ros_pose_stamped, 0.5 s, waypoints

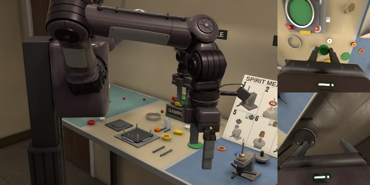R 362 -494 1120, 0 0 -100, 0 -100 0, 110. L 476 215 995, 1 0 -100, 62 -78 0, 37. Base. Camera 166 -1159 1485, 7 95 -31, 100 -7 1
right_pose: {position: {x: 0.3623, y: -0.4942, z: 1.1204}, orientation: {x: -1.000, y: 0.000, z: 0.001, w: 0.001}}
right_gripper: {position: 0.1100}
left_pose: {position: {x: 0.4756, y: 0.2152, z: 0.9948}, orientation: {x: 0.944, y: 0.330, z: 0.004, w: 0.000}}
left_gripper: {position: 0.0366}
base: {forward: 0.0000, left: 0.0000, turn_left: 0.000}

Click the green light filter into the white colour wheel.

right_pose: {position: {x: 0.3621, y: -0.4949, z: 1.1201}, orientation: {x: -1.000, y: 0.000, z: 0.001, w: -0.001}}
left_pose: {position: {x: 0.4196, y: 0.2481, z: 1.0204}, orientation: {x: 0.907, y: 0.420, z: -0.001, w: -0.003}}
left_gripper: {position: 0.0000}
base: {forward: -0.0002, left: 0.0002, turn_left: 0.000}
